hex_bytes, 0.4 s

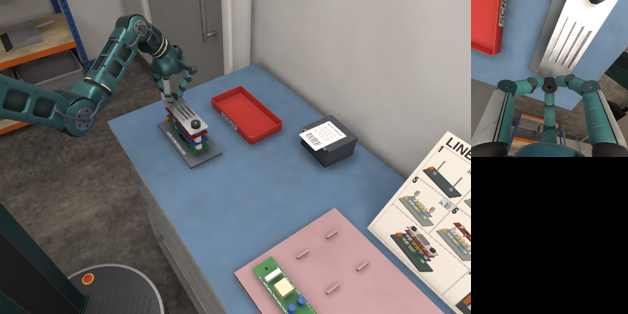R -196 655 850, 0 100 0, -88 0 -47, 22, tips 0 -19 152, 17 10 151, -16 9 151. Base. Camera 790, -1 74 67, 100 1 0

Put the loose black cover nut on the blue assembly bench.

8038027A8800800800F46800800800800800800800800800800800800
